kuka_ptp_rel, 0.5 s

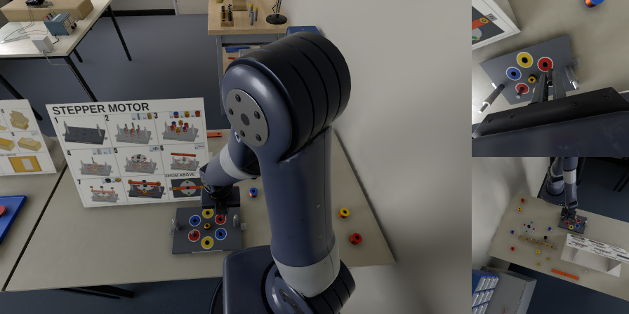R joints -37 30 121 -1 30 38, 296 175 96, 0 -1 -100, 0 -100 1, 11. Torso joints 590. Base. Head -3 53. Camera 15 150 758, 60 -4 -80, -6 -100 0

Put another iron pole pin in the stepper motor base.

PTP_REL {A1 -16.49, A2 1.95, A3 2.10, A4 0.34, A5 -4.07, A6 16.19}
GRIP(7.0)
